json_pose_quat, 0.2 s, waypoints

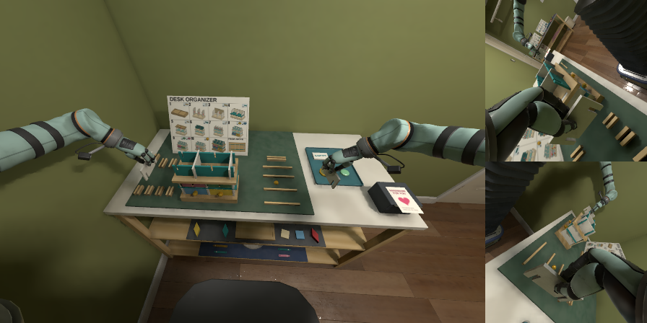R 495 -297 1001, 18 -1 -98, 8 100 0, 1, tips 12 30 105, 18 42 105, 4 46 105. L 507 374 1001, 17 0 -99, 1 100 0, 1, tips 12 -33 104, 17 -47 105, 3 -47 105. Base. Camera 110 3 1437, 69 3 -72, 4 -100 0
{"right": {"position": [0.495, -0.297, 1.001], "rotation": [0.090, 0.038, 0.995, -0.002], "gripper": 0.001, "thumb": [0.012, 0.030, 0.105], "index": [0.018, 0.042, 0.105], "middle": [0.004, 0.046, 0.105]}, "left": {"position": [0.507, 0.374, 1.001], "rotation": [0.085, 0.005, 0.996, 0.001], "gripper": 0.001, "thumb": [0.012, -0.033, 0.104], "index": [0.017, -0.047, 0.105], "middle": [0.003, -0.047, 0.105]}, "base": [0.000, 0.000, 0.000]}

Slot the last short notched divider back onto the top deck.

{"right": {"position": [0.498, -0.258, 1.019], "rotation": [0.089, 0.049, 0.995, 0.001], "gripper": 0.000, "thumb": [0.017, 0.048, 0.098], "index": [0.017, 0.035, 0.102], "middle": [0.004, 0.041, 0.103]}, "left": {"position": [0.508, 0.366, 1.020], "rotation": [0.085, 0.005, 0.996, -0.004], "gripper": 0.000, "thumb": [0.014, -0.047, 0.099], "index": [0.017, -0.037, 0.101], "middle": [0.004, -0.042, 0.103]}}
